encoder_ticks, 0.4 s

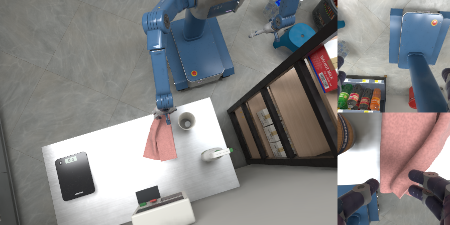R joints 141 29 74 -26 -61 81, 600 -445 78, 6 -3 -100, 1 -100 3, 39, tips 0 -29 146, 12 27 147, -12 28 147. L joints 168 0 140 0 -41 90, 307 225 34, -24 0 -97, 0 -100 0, 126, tips 0 75 145, 12 -74 147, -12 -74 147. Torso joints 664. Camera 832 -490 1396, -17 5 -98, 29 96 0
3658,2378,2890,1752,1351,2974,39,0,-29,146,12,27,147,-12,28,147,3957,2045,3640,2053,1582,3069,126,0,75,145,12,-74,147,-12,-74,147,664

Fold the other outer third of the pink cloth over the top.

3564,2377,2762,1666,1523,3210,40,0,-28,146,12,28,146,-12,28,147,3958,2049,3641,2048,1583,3073,126,0,75,145,12,-74,147,-12,-74,147,664
